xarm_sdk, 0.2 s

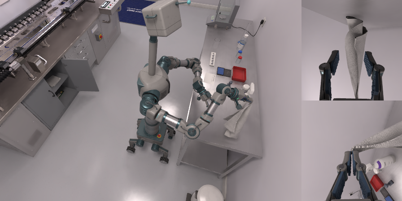R 669 -49 1314, 88 22 -42, -41 -11 -91, 2. L 510 22 1056, 75 -52 -41, 56 83 -1, 53. Base. Camera 256 -861 2213, -17 56 -81, 95 30 0
right.set_servo_cartesian([668.6, -48.9, 1314.4, -115.1, 0.0, -75.7])
right.set_gripper_position(18)
left.set_servo_cartesian([510.1, 21.8, 1056.2, -179.1, 65.8, 146.4])
left.set_gripper_position(468)
base.move(0.0, 0.0, 0.0)

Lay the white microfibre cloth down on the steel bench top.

right.set_servo_cartesian([668.6, -48.9, 1314.5, -115.1, 0.0, -75.6])
right.set_gripper_position(0)
left.set_servo_cartesian([532.5, 11.5, 1049.2, -179.1, 65.9, 146.4])
base.move(0.0, 0.1, 0.0)
